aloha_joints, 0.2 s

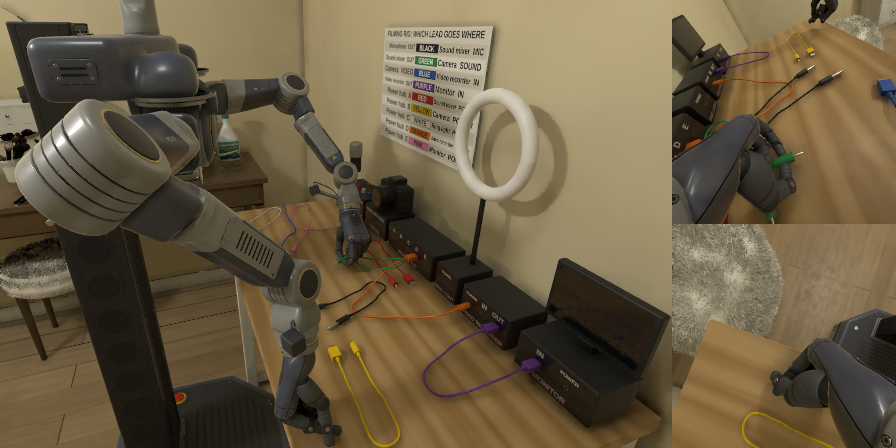R joints 97 94 -141 114 -133 51 50, 251 -495 26, 61 -35 -71, -77 -3 -64, 0, tips 30 55 118, 19 39 121, 6 45 63, -10 43 56, -22 42 51. L joints 17 85 -130 76 -30 29 120, 423 -18 15, -25 -5 -97, -20 98 0, 2, tips 18 -34 106, 18 -57 108, 6 -45 63, -10 -42 57, -21 -41 52. Torso joints 580. Base. Camera 131 -900 567, 27 87 -43, 96 -29 0
[0.301, 1.480, -2.266, 1.322, -0.516, 0.504, 2.100, 0.02, 0.018, -0.034, 0.106, 0.018, -0.057, 0.108, 0.006, -0.045, 0.063, -0.010, -0.042, 0.057, -0.021, -0.041, 0.052, 1.698, 1.643, -2.453, 1.982, -2.318, 0.883, 0.879, 0.00, 0.030, 0.055, 0.118, 0.019, 0.039, 0.121, 0.006, 0.045, 0.063, -0.010, 0.043, 0.056, -0.022, 0.042, 0.051, 0.580, 0.000, 0.000, 0.000]

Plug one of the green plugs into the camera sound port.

[0.308, 1.521, -2.262, 1.353, -0.507, 0.511, 2.120, 0.00, 0.018, -0.038, 0.104, 0.019, -0.051, 0.106, 0.006, -0.045, 0.063, -0.011, -0.043, 0.056, -0.021, -0.041, 0.052, 1.698, 1.643, -2.453, 1.982, -2.317, 0.883, 0.879, 0.00, 0.022, 0.077, 0.105, 0.025, 0.015, 0.102, 0.006, 0.045, 0.063, -0.011, 0.043, 0.055, -0.021, 0.042, 0.051, 0.580, 0.000, 0.000, 0.000]
